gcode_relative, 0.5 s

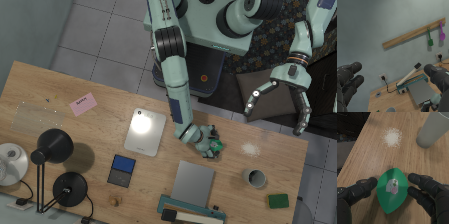R 633 224 72, 2 59 -81, 98 13 12, 61, tips 0 -43 177, 15 40 178, -15 41 178. L 537 296 529, 98 -11 -15, -15 -94 -30, 128, tips 0 76 177, 15 -74 178, -15 -74 178. Camera 696 3 1292, -12 -3 -99, -27 96 1

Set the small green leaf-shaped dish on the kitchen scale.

T1 G91 G1 X17.9 Y-114.5 Z2.1 A0.1 B-0.1 C-18.0 S59.1
T2 G91 G1 X34.0 Y38.0 Z-89.5 A-2.7 B7.7 C3.5 S126.1
T2 M100 (thumb) 0.0 -2.0 -0.3
T2 M100 (index) 0.0 0.7 -0.1
T2 M100 (middle) 0.0 0.7 -0.1
